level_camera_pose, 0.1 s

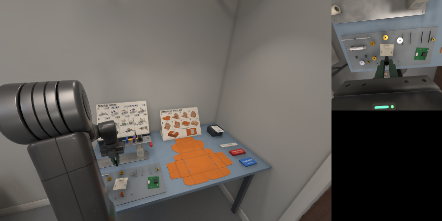R -286 526 466, 0 100 0, 97 1 25, 12. Camera 707, 0 40 92, 100 0 0
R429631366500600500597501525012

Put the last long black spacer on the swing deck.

R432624377500600500597500525000
